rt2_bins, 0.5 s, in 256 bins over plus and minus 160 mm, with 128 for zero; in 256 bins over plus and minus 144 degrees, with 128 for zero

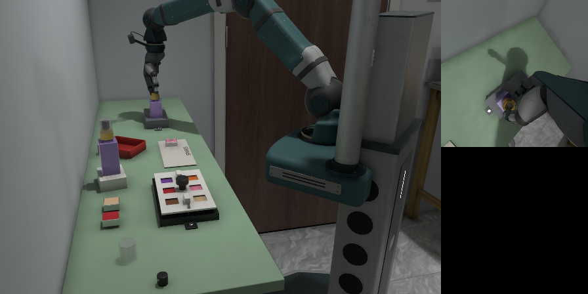R 638 56 912, -48 32 -82, 70 -42 -57, 14, tips 14 26 124, 15 66 125, 6 43 67. Camera -290 989 1218, 54 -76 -36, -82 -57 0

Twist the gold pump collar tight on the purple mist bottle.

0 124 126 127 142 120 81 254 128 128 128 128 128 128 128 128 128
